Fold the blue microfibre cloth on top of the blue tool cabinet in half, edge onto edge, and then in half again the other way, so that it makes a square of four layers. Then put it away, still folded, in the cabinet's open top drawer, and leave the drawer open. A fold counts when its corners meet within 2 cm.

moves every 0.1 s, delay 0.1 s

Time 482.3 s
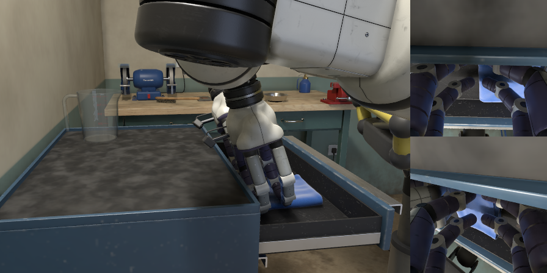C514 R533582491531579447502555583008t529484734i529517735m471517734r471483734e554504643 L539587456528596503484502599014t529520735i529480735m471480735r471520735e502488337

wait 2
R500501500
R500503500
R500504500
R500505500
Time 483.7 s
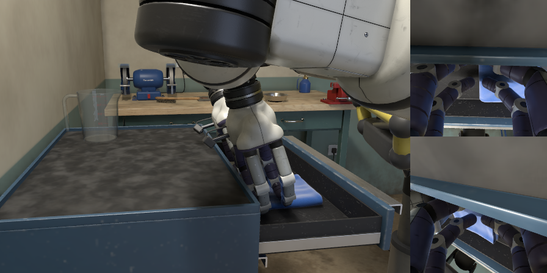C514 R533586491531579447502555583005t529484734i529514733m471517734r471483734e554506643 L539586456528596503484502599015t530520735i529480735m471480735r471520735e502488337

Ri500504502
Ri500505502
R500500500i500506502 L500500500
Ri500507503
Ri500507503
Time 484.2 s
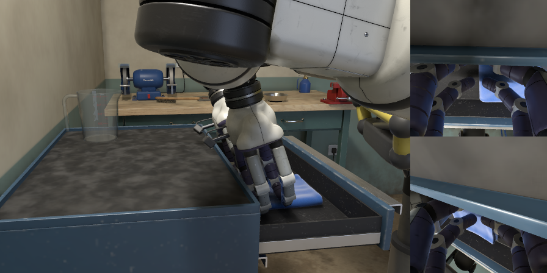C514 R533586491531579447502555583005t529484734i529514733m471517734r471483734e554506643 L539586456528596503484502599015t530520735i529480735m471480735r471520735e502487337

Ri500507503 Lt499502500
Ri500508503m500500501
hold
Ri500509503 Lt500500501
R500502500i500509504 L500501501498500500500
Ri500509504 L501502502496500499500
Ri500509504m500501499 L501502502496500499500t501500500
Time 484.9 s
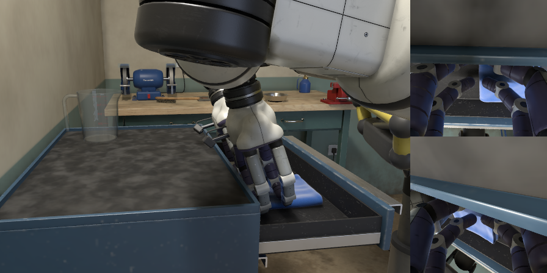C514 R533586490531579447502555583006t529484734i529515734m471516735r471483734e554506643 L539586456528596501484503599016t529521735i529480735m471480735r471520735e501487340

L500503500t501500500
Ri500510503
Ri500511503
hold
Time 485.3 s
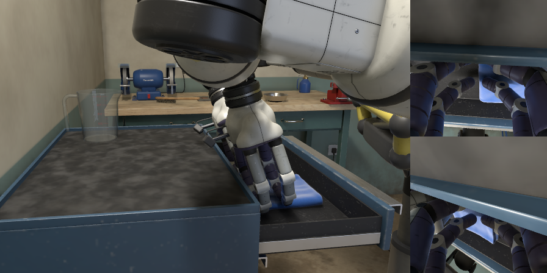C514 R533586490531579447502555583006t529484734i529515734m471517734r471483734e554506643 L539587456529596499484506599014t529520735i529480735m471480735r471520735e500487341

Ri500511504m500500501
hold
Ri500511504
Ri500512504
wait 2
L500502498
L501502496
Ri500513504 L501503496
L501503496
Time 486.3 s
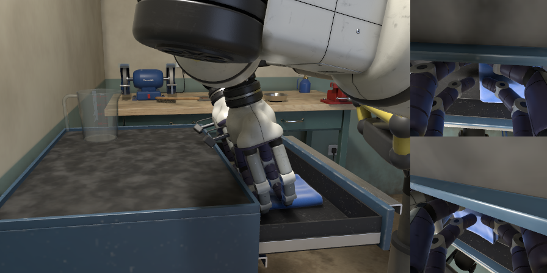C514 R533586490531579447502556583006t529484734i529516734m471517735r471483734e554506643 L540587455529596499484506599015t529520735i529480735m471480735r471520735e501487340

L500503496t501501500
L501503495
Ri500513505 L501503495
L501503496t501499500
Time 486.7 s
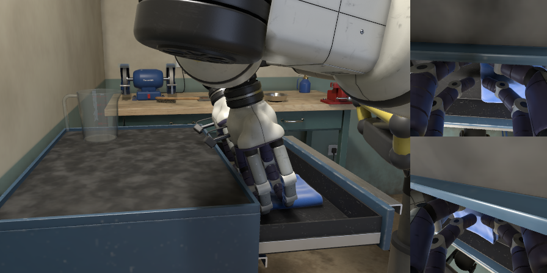C514 R533586490531579447502556583007t529484734i529516734m471517735r471483734e554506643 L540587454529596500484505599017t530523735i529480735m471480735r471520735e501487339

Rm500501500 L501503496t500497500
Ri500513504
Ri500514504 Lt500496500
Lt500496499
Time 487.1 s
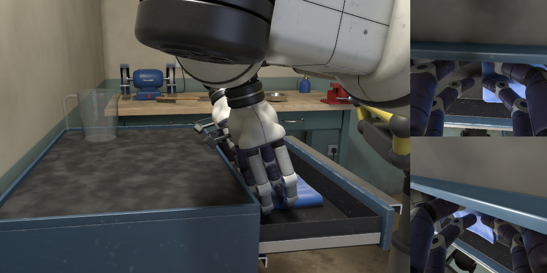C514 R533586490531579447502556583007t529484734i529516735m471517735r471483734e554506643 L540586453528596500484505599017t530523736i529480735m471480735r471520735e502487338

Rm500500499 Lt500495499
Rm500499500
Rm500500501 Lt500495499
Rm500500501 Lt500496499
L500502498
L501502497t500497499
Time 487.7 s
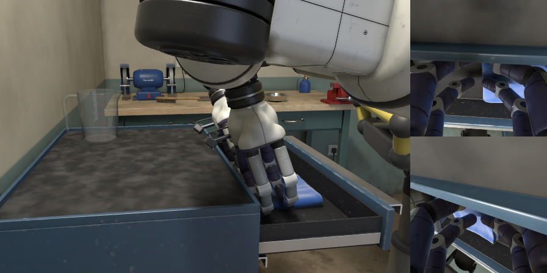C514 R533586490531579447502556583007t529484734i529516735m471516735r471483734e554506643 L540587453529596500484505599014t529519735i529480735m471480735r471520735e501487338

L501502496
L501502496t500499499
hold
Ri500514504 L500501498t500501500
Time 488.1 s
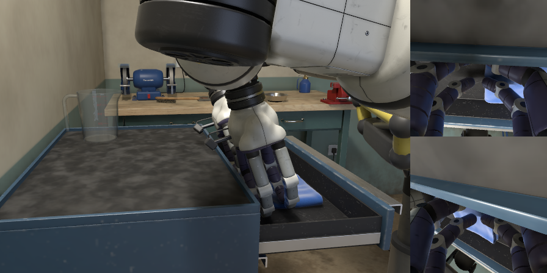C514 R533586490531579447502556583007t529484734i529517735m471516735r471483734e554506643 L540587452529596499484506598012t529517734i529480735m471480735r471520735e502487337

Lt500502500
hold
hold
Lt500502501
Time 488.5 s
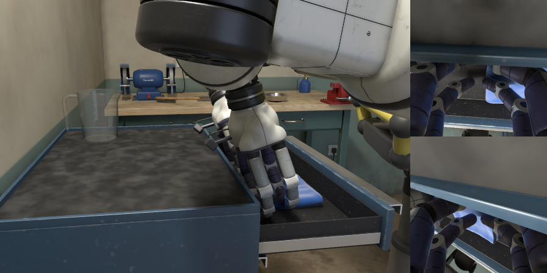C514 R533586490531579447502556583008t529484734i529517734m471516735r471483734e554506643 L540587451529596499484506598013t529519734i529480735m471480735r471520735e502487337

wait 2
L500499499t501502501
L499497498
L499496498t500502501
L500495500t499500500
R500502500i500513505 L500493501
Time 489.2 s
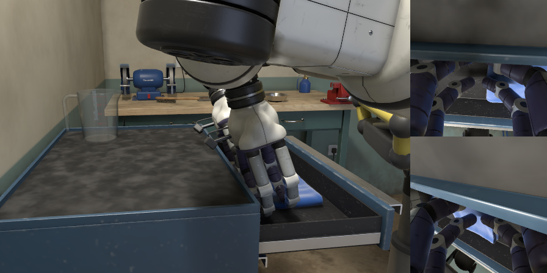C514 R533586490531579447502556583008t529484734i529517734m471516735r471483734e554506643 L540586451529596499484506598015t530521735i529480735m471480735r471520735e502487336

L500492500
R500498500 L500492500
R500494501 L500493500
R500491501i500511503 L500494500
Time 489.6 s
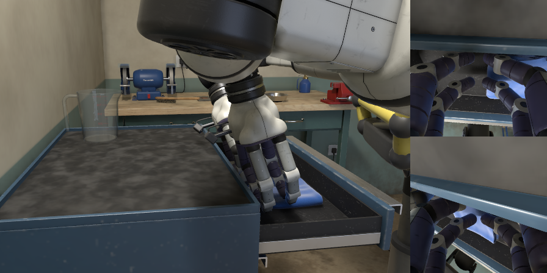C514 R533585490531579447502556583011t529484734i529520737m471516735r471483734e554505643 L540582451529596499484506598015t529521735i529480735m471480735r471520735e503485336

R500488501500499500500i500507501 L500495500
R501488502500499501500i500502500 L500496500500502501500
R503489505498500502500i500495498 L500497501501505502500
R505492507497501504500i500490497 L501498501502507502500
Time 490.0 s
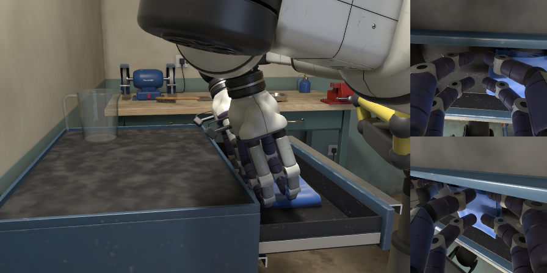C514 R533580491530579447501556583019t529484734i529528738m471516735r471483734e555503644 L540580451528596499486506599015t529521735i529480735m471480735r471520735e503484336

R505495510496501505500i500490497 L500499501502509503500e500495502
R506498510495501505500 L500499499502509503500
R507499511495501505500 L501499499502509503500
R508501510495500505500 L501501499502507503500
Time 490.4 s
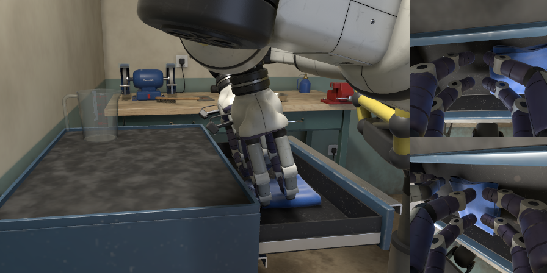C514 R536578495523578442498560580009t529484734i529518735m471516735r471483734e564504653 L540580451524597499498502600015t529521735i529480735m471480735r471520735e503483336

R508501508496500504500 L500501498501506502500
R505502506497500503500 L500500499501504501500
R502501503 L500500500
hold
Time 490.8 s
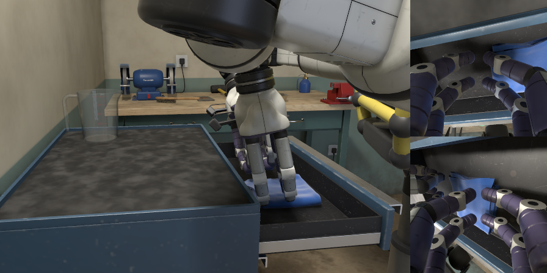C514 R538578498518576437494564576008t529484734i529518735m471516735r471483734e570507658 L540580451521598499506500600015t529521735i529480735m471480735r471520735e503483336

hold
L501500500500500501500
R498500501 L508498500500499503500
R496500502500501501500 L516496501500498505500
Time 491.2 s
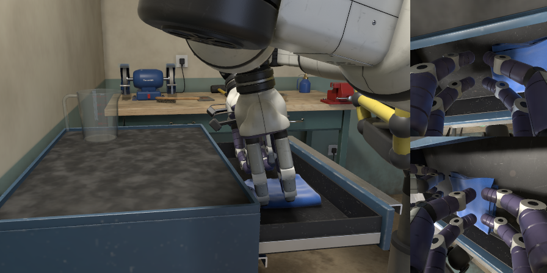C514 R538578498518576437494564576008t529484734i529518735m471516735r471483734e570507658 L541580450520598499506500600015t529521735i529480735m471480735r471520735e503482336

R494501503500501502500 L520495503500497506500
R494501502500501503500 L521495505500496507500
R493501501500502503500 L517496508500497508500
R493501501500502504500 L514497510500498508500e500476526
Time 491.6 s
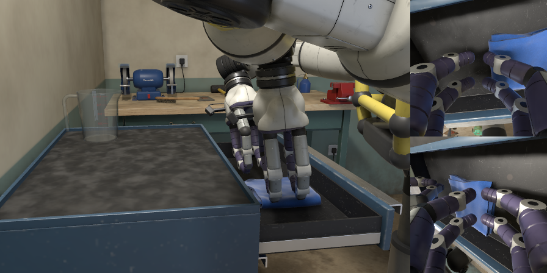C514 R535579499515576437493564576008t529484734i529518735m471516735r471483734e571507659 L548578452510599500500500600015t529521735i529480735m471480735r471520735e503474343

R494501501500502504500 L511498513500499508500
R494501501500502504500 L510499515500499508500
R493501500500502505500e504494503 L510499517500499508500
R493501500500502505500 L509498518501499508500
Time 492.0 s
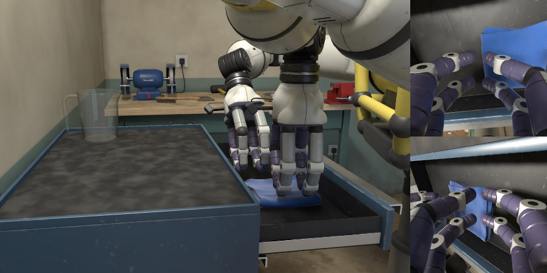C514 R532579499510577437492564577008t529484734i529518735m471516735r471483734e572506659 L552578458497600499498501600015t529521735i529480735m471480735r471520735e503465358

R494502500500502505500 L508499520501498508500
R494502500501502505500 L506500521500498508500
R495502501501502505500 L505501521500498508500
R496501500500503505500 L504500520500499507500
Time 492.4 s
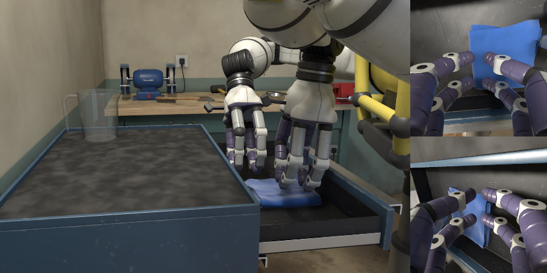C514 R529580499503578437489563577008t529484734i529517735m471516735r471483734e573504660 L555577466484599499495501600015t529521735i529480735m471480735r471520735e504457378

R497501500500503505500 L503501518500499506500
R497501500500502505500 L502502518500499505500e507488533
R497502500500501504500 L501503517501499505500e507490529
R499503499500501503500 L500503516501499504500e506494524
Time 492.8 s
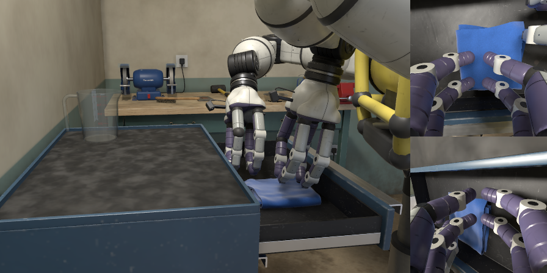C514 R527581499496578437488562578008t529484734i529517735m471516735r471483734e574503661 L555578474475597497493501600015t529521735i529480735m471480735r471520735e508452393

R499506498 L500505511501500503500e503500517
R500508498 L499507506e501502510
R500506499 L499505503e499502503
Le499501499
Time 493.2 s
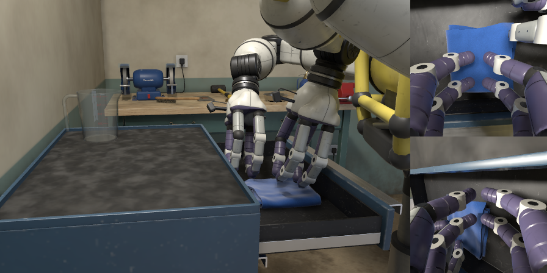C514 R527583498494578437487561578008t529484734i529517735m471516735r471483734e574505660 L555580478472596497492501600015t529521735i529480735m471480735r471520735e508452399

hold
hold
hold
R500502499 L500502500
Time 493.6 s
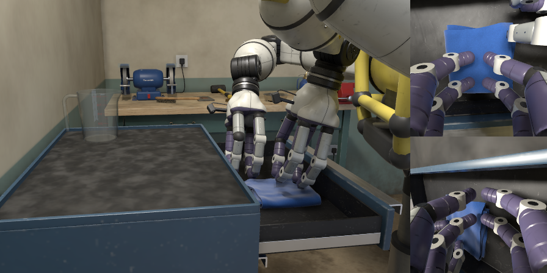C514 R527583498494578437487562578008t529484734i529517735m471516735r471483734e574504660 L555580478472596498492500600015t529521735i529480735m471480735r471520735e508452398

R500504499 L500504500
R500505499 L500506499
R500505500 L500506500
R500505500 L500505500
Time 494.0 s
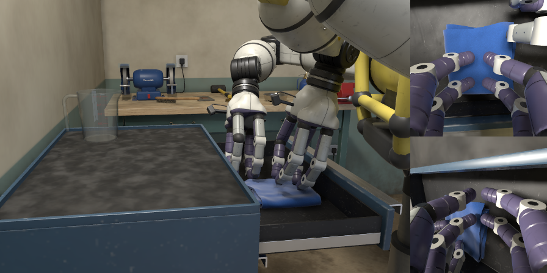C514 R527585498494578437487562578008t529484734i529517735m471516735r471483734e573505660 L555582478472596498492500600015t529521735i529480735m471480735r471520735e508453399

R500505500 L500504500
R500504500m500501500 L500504500
R500504500 L500504500
R500504501 L500503500
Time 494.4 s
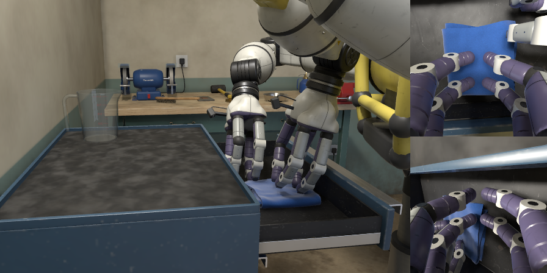C514 R527587498494578437487562578008t529484734i529517735m471515734r471483734e573506660 L555584478472596498492500600015t529521735i529480735m471480735r471520735e507454400

Rm500503501 L500503500
R501503500m500505501 Lm500499500r500501500
Rm500506502 L500502500
R500503500
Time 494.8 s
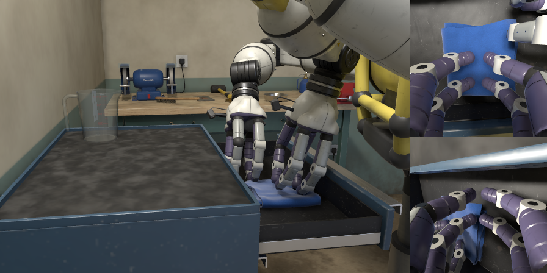C514 R527587498494578437487562578008t529484734i529517735m471513733r471483734e573507660 L555585478472596498492500600015t529521735i529480735m471480735r471519734e507455400

R500502500m500508503 Lm500499500
hold
Rm500509504 Lr500502500
R500502500500500501500m500510504
R500502501498500502500m500511504 L500502500
R501503501496500502500m500511505 L500503500r500502501
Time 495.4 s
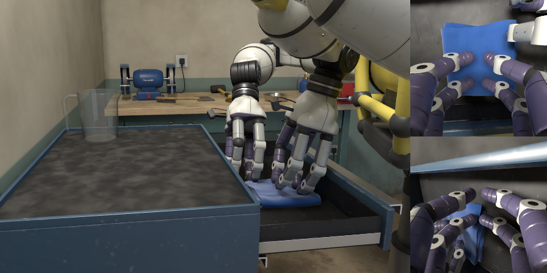C514 R527587498493577437487562577008t529484734i529517735m471513733r471483734e574507661 L555585478472596498492500600015t529521735i529480735m471480734r471520734e507455400

R501503502495499502500m500512505
R500503501495499502500m500513505
Rm500514505 Lm500499501
R499504499m500515505 L501502500
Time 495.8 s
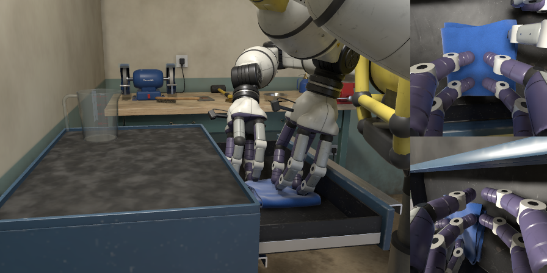C514 R527587498493573432485566574008t529484734i529517735m471513733r471483734e578510663 L555585478472596498492500600015t529521735i529480735m471480734r471520734e507455400

R498504499m500515505 Lr500502502
R497504499m500516505 L502502500500500499500
R495504498m500517506 L502502500m500498501
R494504498 L502502500
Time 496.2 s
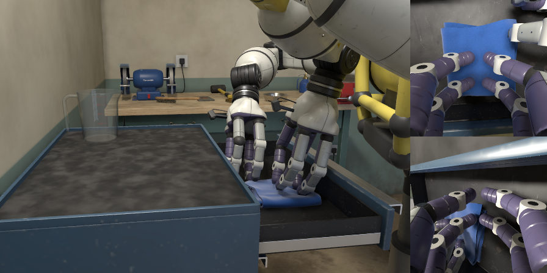C514 R527587498493574433486566574008t529484734i529517735m471513733r471483734e577510663 L556585478473596498492500600015t529521735i529480735m471481734r471520735e507455400

R494504498m500518506 L503502501500500499500
R495504499499500502500m500518506 L503502501
R495504499m500519506 L502503500500500499500
R495504499 L503503500500500499500
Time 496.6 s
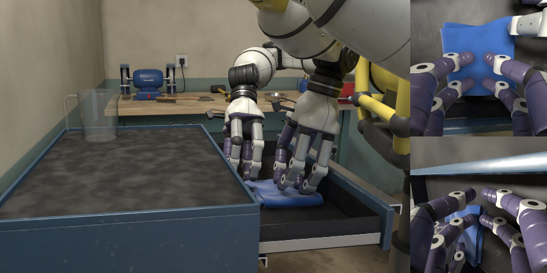C514 R525587498493574433486566574008t529484734i529517735m471514734r471483734e576511662 L556585479474596498492500600015t529521735i529480735m471480734r471520735e507456400

R495505499m500520506e499499499 L503502500m500497501
R495505499e499501499 Lr500502500
Rm500521506e500501500 L502502500500500499500
Rm500521506
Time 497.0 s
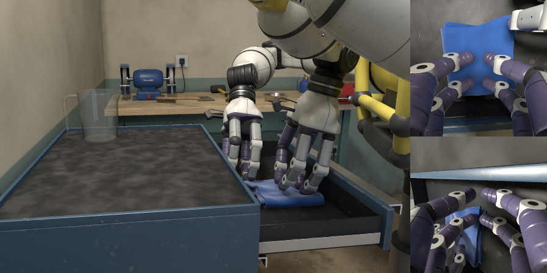C514 R524587497493573433486566574008t529484734i529517735m471514734r471483734e575510662 L557585479474597498492500600015t529521735i529480735m471480734r471520735e506456400

Rm500522506 L501502500
R498505500m500522506
Rm500523506 Lm500497502
hold
Rm500524506 Lm500496502
R498504500501500502500
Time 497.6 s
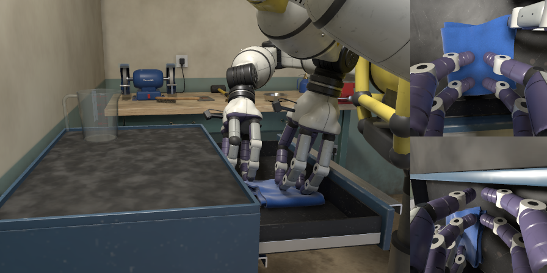C514 R524587497493573432486566573008t529484734i529517735m471515734r471483734e575509662 L557585479475597498492500600015t529521735i529480735m471481735r471520734e506456400

R498504499503500502500 Lm500496501
R498504498504500502500
R499504498504500502500m500523507
R499505498
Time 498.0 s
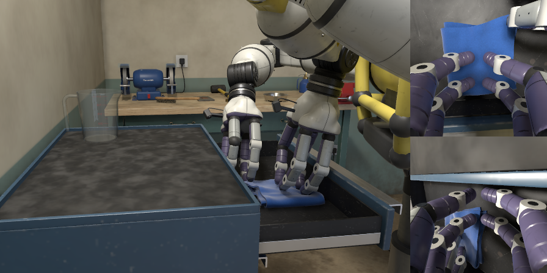C514 R524587497492576436486563577008t529484734i529517735m471517734r471483734e572507660 L557585479475597498492500600015t529521735i529480735m471480735r471520734e506456400

R499505498 Lm500496501
R499505497500500502500
R500505496 Lr500501501
R500505496 Lm500496502
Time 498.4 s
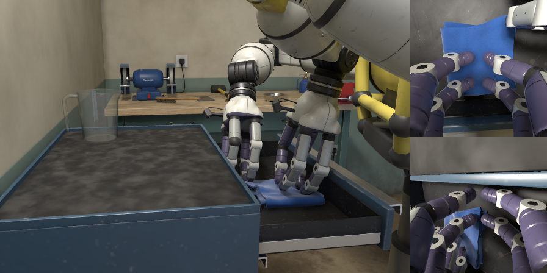C514 R524587496492577437486562577008t529484734i529517735m471517734r471483734e571506659 L557585479475597498492500600015t529521735i529480735m471480734r471520734e506456400

R500506496
Lm500495502
Rm500521507
hold
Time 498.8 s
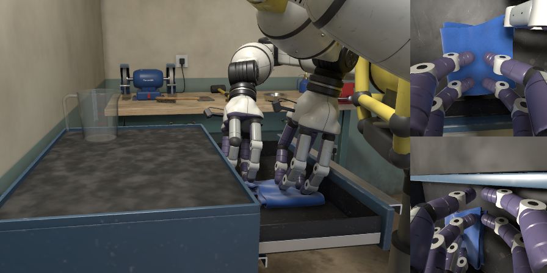C514 R524587495492577437486562577008t529484734i529517735m471518734r471483734e571506658 L557585479475597498492500600015t529521735i529480735m471480735r471520735e506456400

hold
R500505497503501502500 Lr500502501
R500505496507501502500
R500505495509502502500m500520507
R500505496510502502500m500520507
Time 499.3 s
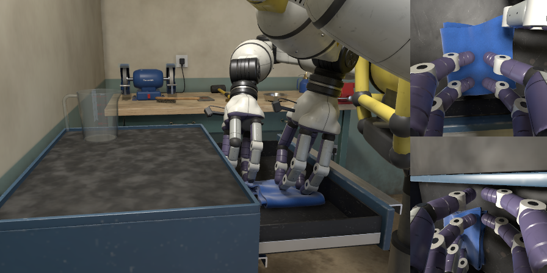C514 R524586494491582443486556582008t529484734i529517735m471518735r471483734e566502654 L557585479475597498492500600015t529521735i529480735m471480735r471520735e506456400

R500505496510502502500
R500506496510502502500m500520507 Lm500496501
R500506496510501502500
R500506495510501503500m500519507
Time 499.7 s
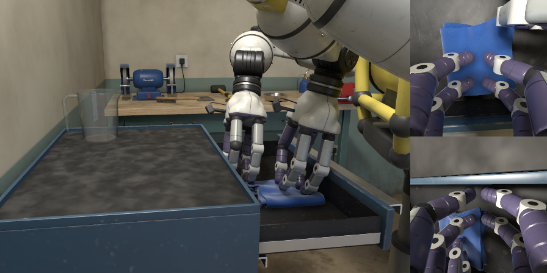C514 R524587494489588455488544589008t529484734i529517735m471517735r471483734e558494646 L557585479475597498492500600015t529521735i529480735m471480734r471520735e506456400

R502507493508500502500e480511482
R503507493505499502500e484546491
R502509496503500502500e487567493
R499508499502501502500m500517505e493571496
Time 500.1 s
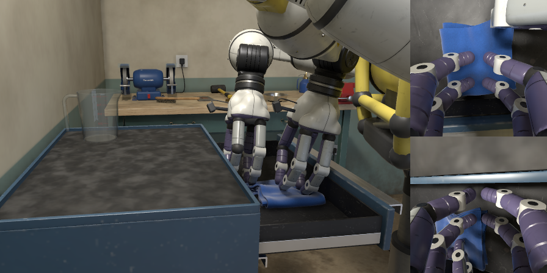C514 R524586492488592463487536592008t529484734i529517735m471519736r471484734e551506640 L557585479475597498492500600015t529521735i529480735m471479734r471520735e506456400

R498508501502502502500e496563494
R498508502m500516505r500499501e499540496
R498507501 Lm500496502
hold
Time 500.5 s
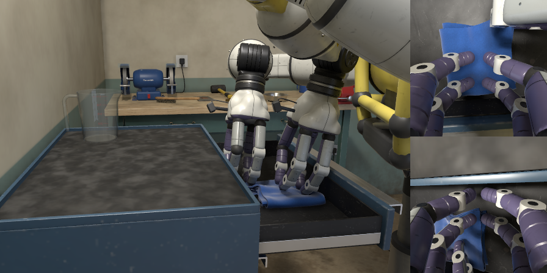C514 R524587493488593464489535593008t529484734i529517735m471517735r471483735e550522639 L557585479475597498492500600015t529521735i529480735m471479734r471520735e506456400

hold
Rm500517505 L499500500r500503500
L499497500
L498495500
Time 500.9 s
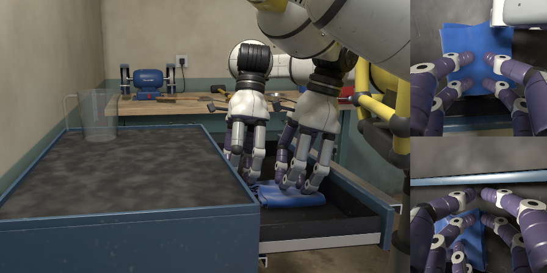C514 R524587493488593464489534593008t529484734i529517735m471517735r471483735e550522639 L557584479475597498492500600015t529521735i529480735m471479735r471521734e506456399

Rr500501499 L498494500m500497501r500502501
L498492501m500499500
L498491502m500501500r500499500
L498492506m500503499r500498500
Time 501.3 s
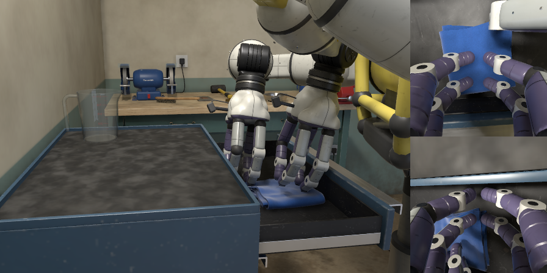C514 R524587493488593464489534593008t529484734i529517735m471517735r471483734e550522639 L557581479475597498492500600015t529521735i529480735m471477736r471523735e507454397

Rm500517506 L498495511500500499500
L498497514
L499499515500500498500
L500500516500500498500
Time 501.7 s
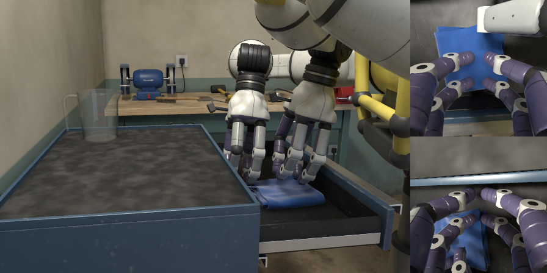C514 R524587493488593465489534593008t529484734i529517735m471517735r471483734e550522639 L556579484477597498492500600015t529520735i529480735m471479735r471521735e507455400

L500500516500500498500
L500502514501500498500
L500504512501500497500e498505503
Rm500516506
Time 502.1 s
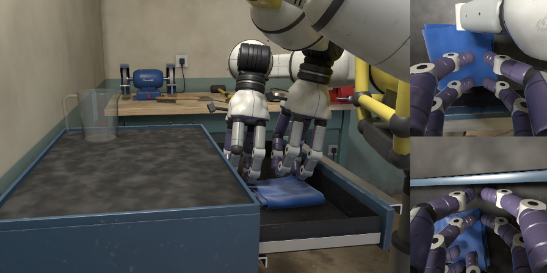C514 R524587493488593465489534593008t529484734i529517735m471517735r471483734e550522639 L557580490481598498492501600015t529520735i529480735m471479735r471521735e506457404

Rr500500501 L499501503
hold
hold
Rr500501500 L501502499
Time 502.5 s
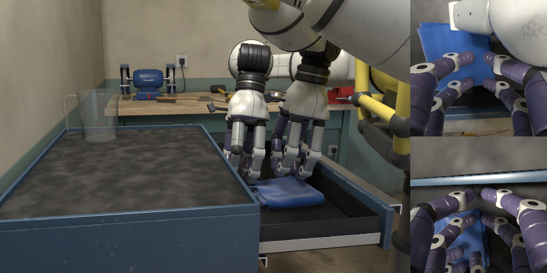C514 R524587493488593465489534593008t529484734i529517735m471517735r471483735e550522639 L556580491481598498492500600015t529520735i529480735m471479735r471521735e506458404

L502503497
L503505496
L503506497500500499500
Rr500500499 L502507498
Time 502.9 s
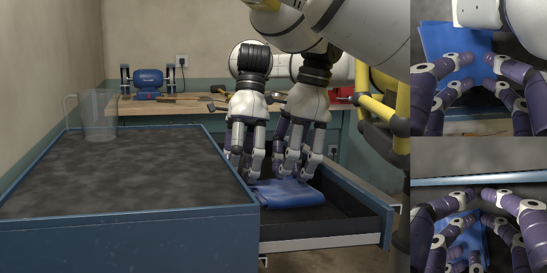C514 R524587493488593465489534593008t529484734i529517735m471517735r471483735e550522639 L558582490481598498492500600015t529520735i529480735m471479735r471521735e506458404

L500507499
L499506500
L499506500
L500506500r500499499
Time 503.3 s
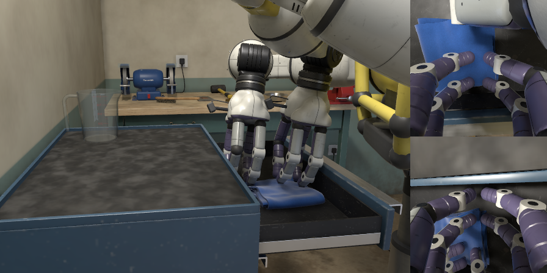C514 R524587493488593465489534593008t529484734i529517735m471517735r471483734e550522639 L558585490482598498492500600015t529520735i529480735m471479735r471521735e505460404

Rr500501500 L500506500
L500505500
L500505499
hold
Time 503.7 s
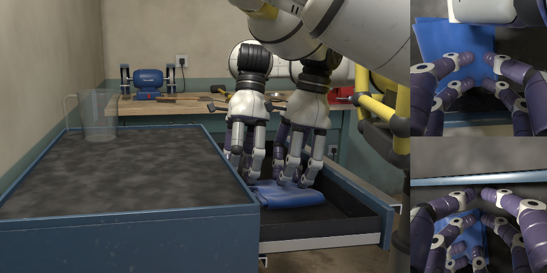C514 R524587493488593465489534593008t529484734i529517735m471517735r471483734e550522639 L558586490482598498492500600015t529520735i529480735m471480734r471519734e505461405

Lr500501501
hold
L499503500
L499501500
L500499500r500501501
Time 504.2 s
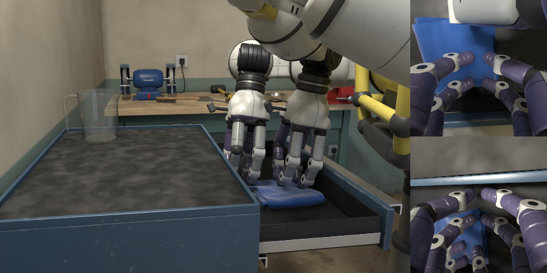C514 R524587493488593465489534593008t529484734i529517735m471517735r471483734e550522639 L558586490482598498492500600015t529520735i529480735m471480734r471519734e505461404

L500496500
Rr500501500 L500493500r500502501
L499492500
L499492499r500501501
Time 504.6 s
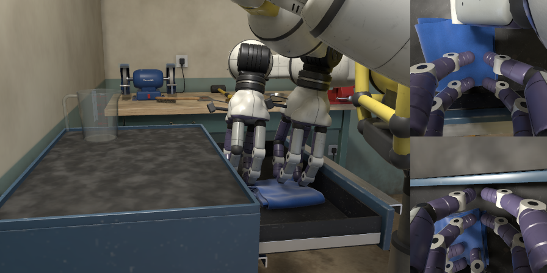C514 R524587493488593465489534593008t529484734i529517735m471517735r471483735e550522639 L558583490482598498492500600015t529520735i529480735m471480735r471521735e505459404

Rm500516505 L500493496r500499500
Rr500501500 L502495492500500499500
L503500490r500499499
L502504490
